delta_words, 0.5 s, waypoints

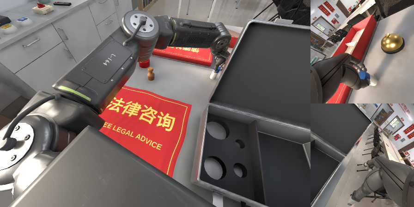R 535 208 -43, 0 100 0, 50 0 87, 81, tips 13 -10 103, 18 89 104, 3 89 105, -11 90 102, -24 88 86. L 310 397 483, 0 100 0, -85 0 -53, 21, tips 13 -21 105, 20 -52 105, 5 -57 106, -8 -34 55, -18 -32 49. Base. Head 30 55. Camera 1239, 0 82 57, 100 0 0

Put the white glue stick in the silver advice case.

R tipaway 0 L left 2 up 17 close 15t500488497i499506498m500508497r500500497l501500497 E499500
